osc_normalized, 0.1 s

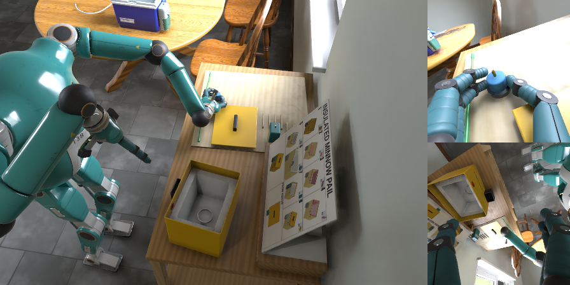R 404 -206 1223, 11 29 -95, -94 35 0, 126, tips 0 -75 146, 12 74 147, -12 74 147. L 549 423 854, 12 94 -32, 93 -22 -29, 25, tips 0 19 145, 12 -25 146, -12 -23 147. Base. Camera 733 -736 1942, -11 63 -77, 98 17 0

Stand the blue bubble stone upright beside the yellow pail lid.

[0.000, 0.000, 0.000, 0.000, 0.000, 0.000, -1.00, 0.000, 0.000, 0.000, 0.000, 0.000, 0.000, 0.000, 0.000, 0.000, 0.000, 0.000, 0.000, 0.000, 0.000, 0.000, 0.59, 0.000, 0.008, -0.005, 0.000, -0.007, 0.000, 0.000, -0.020, 0.000, 0.000, 0.000, 0.000]
